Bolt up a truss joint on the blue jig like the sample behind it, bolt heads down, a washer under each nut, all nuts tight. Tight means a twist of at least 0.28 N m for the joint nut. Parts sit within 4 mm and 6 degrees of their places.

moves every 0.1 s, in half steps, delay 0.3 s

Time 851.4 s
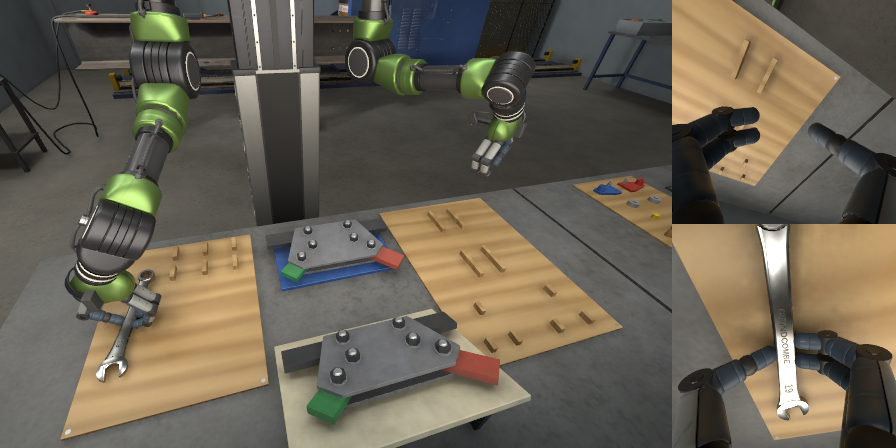C539 R409633336502600502599497516016t500484629i512518631m488518631e420542417 L599595424500600500575500566047t500533629i512468631m488469630e525545473

Rt500491501m500506500
Rt500493501m500503500
Rt500494502m500502501
R499496502
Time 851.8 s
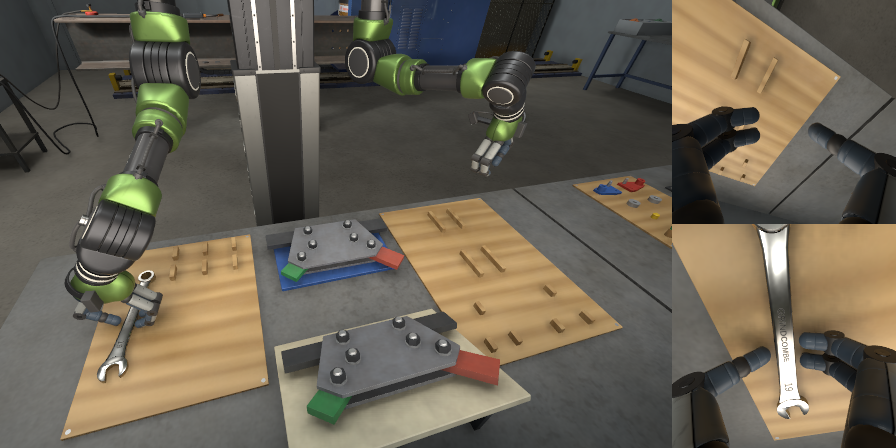C539 R409633336502600502599497516033t500475628i512526630m488525630e420542416 L599595424500600500575500566047t500533629i512468631m488469630e525545473

R499490502t500496502
R499484502
R499478502t500500501
R500464507t500502500
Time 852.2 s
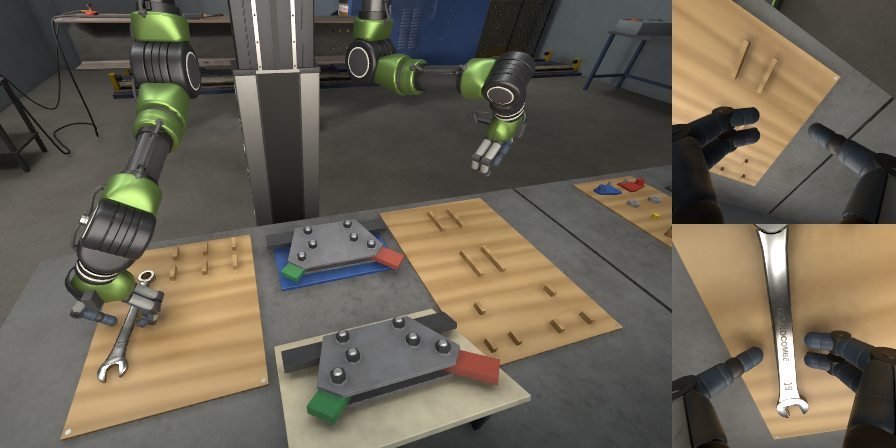C539 R409633336502600502599498516040t500470629i512528630m488527631e420542417 L599595424500600500575500566047t500533629i512468631m488469630e525545473

R498446516t500503499
R495428524
R493416527
R491410530
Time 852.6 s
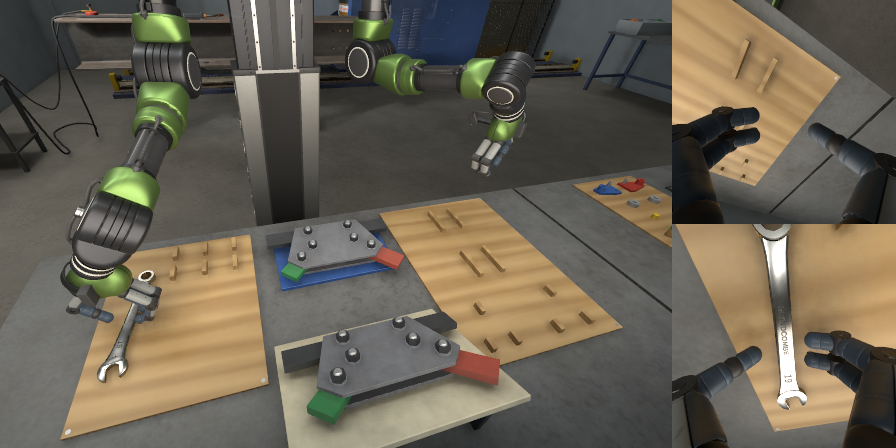C539 R409628337502600502599497516040t500470630i512528630m488528631e420543420 L599595423500600500575500566047t500533629i512468631m488469630e525545473

R489408532
R489408532
R489408532
R491424526
